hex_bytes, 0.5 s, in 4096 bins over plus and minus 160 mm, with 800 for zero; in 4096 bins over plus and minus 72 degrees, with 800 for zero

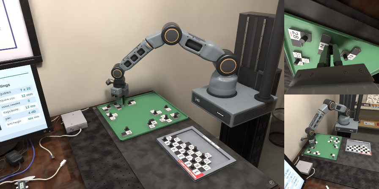R -146 631 1165, -1 100 0, 55 1 84, 11. Base. Camera 1441, -2 45 89, 100 4 0

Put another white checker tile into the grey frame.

8037FE746800800800FFF800800800
